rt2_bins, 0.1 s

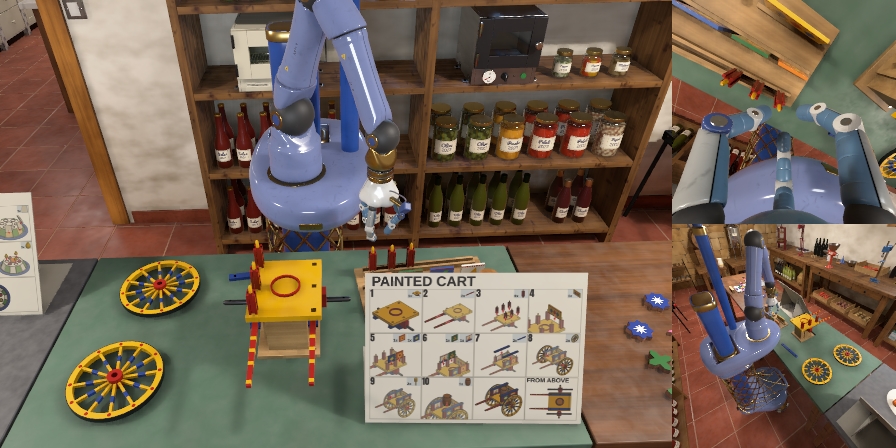R 284 199 168, 1 -2 -100, 7 -100 2, 34, tips 0 -25 146, 22 12 146, -21 12 147. Base. Camera 1284 90 937, -80 1 -60, 3 100 -2

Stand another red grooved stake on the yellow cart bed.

0 122 145 123 128 128 128 195 128 128 128 128 128 128 128 128 128 128 128 128
